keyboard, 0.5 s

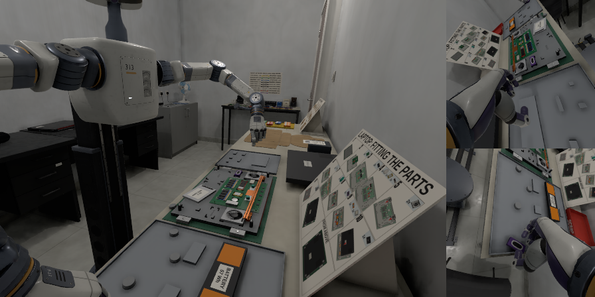R -220 367 216, -12 98 -15, 73 19 66, 19, tips 17 23 106, 17 71 108, 6 43 74, -9 40 66, -21 39 60. L 151 289 997, 0 100 0, 7 0 100, 34, tips 15 -13 109, 15 -80 110, 6 -44 75, -10 -40 66, -21 -39 60. Base. Camera 380, 1 30 95, 100 -3 0

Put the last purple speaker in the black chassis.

R> f7 q1 x1 L> x1
